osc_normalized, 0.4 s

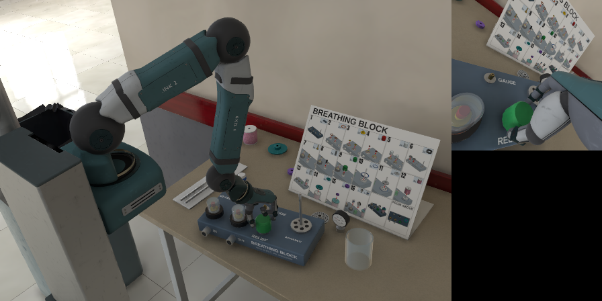R 397 -153 96, 0 0 -100, 89 -45 0, 32, tips 16 13 125, 14 76 126, 6 44 69. Base. Camera -354 -816 996, 58 61 -54, 66 -74 -12

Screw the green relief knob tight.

[0.000, 0.000, 0.000, 0.000, 0.000, 0.000, 0.56, -0.134, 0.062, 0.001, 0.129, -0.057, 0.001, 0.000, 0.000, 0.000, 0.000, 0.000, 0.000]
